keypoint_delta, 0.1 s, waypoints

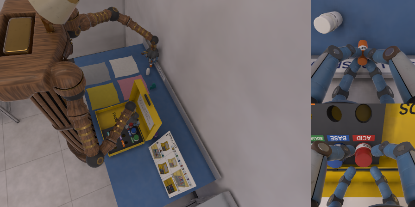R -44 1470 638, 0 100 0, 37 0 93, 52, tips 0 -36 179, 35 0 178, 0 36 179, -36 0 179. L 125 1473 1348, 0 100 0, -93 0 37, 14, tips 0 15 179, 17 0 178, 0 -18 179, -16 0 179. Base. Camera 2392, 10 86 49, 99 -11 0

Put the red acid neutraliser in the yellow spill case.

R500460500500500500500500500t500500500i501500500m500500500r500500500 L500460500513500495487500505t500484491i479500488m500523486r522500486
